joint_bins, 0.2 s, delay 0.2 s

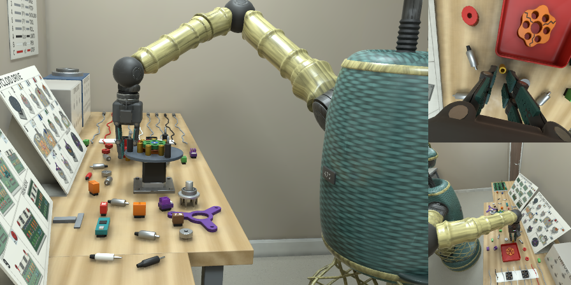R joints 147 53 24 114 -67 -65 -45, 649 -389 36, 1 -1 -100, -99 14 -1, 21. Torso joints 449. Camera 668 894 375, -21 -95 -23, -98 20 5

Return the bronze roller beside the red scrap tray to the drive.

128 128 128 128 128 128 128 48 128
